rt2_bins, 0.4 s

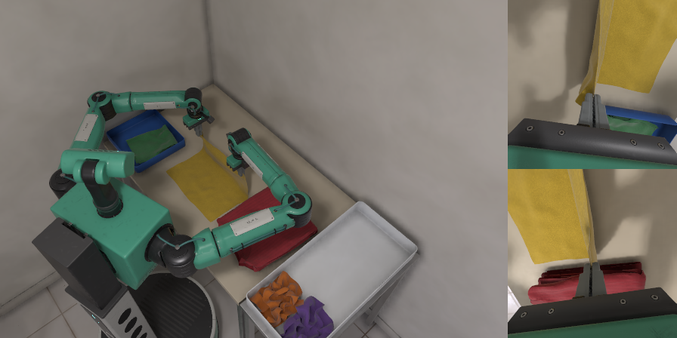R 569 -140 152, 0 0 -100, 95 -31 0, 2. L 655 146 153, 1 0 -100, -95 30 -1, 2. Base. Camera -299 -758 1543, 52 33 -79, 54 -84 0

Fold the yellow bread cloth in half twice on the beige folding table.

0 112 134 135 128 128 128 252 112 133 134 128 128 128 255 128 128 128
